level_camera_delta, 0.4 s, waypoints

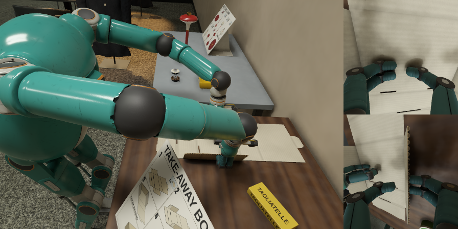R 197 578 519, 1 90 44, 0 44 -90, 23, tips 0 -19 127, 12 22 130, -12 22 130. L 198 635 672, 0 99 -13, -1 -13 -99, 17, tips 0 18 129, 12 -16 129, -12 -16 129. Base. Camera 637, 3 63 78, 100 -5 0

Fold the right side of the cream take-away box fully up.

R501497554506500500489t500504499i500493498m500494498 L499510500499500501506t500500500i500494505m500494505 B500500500
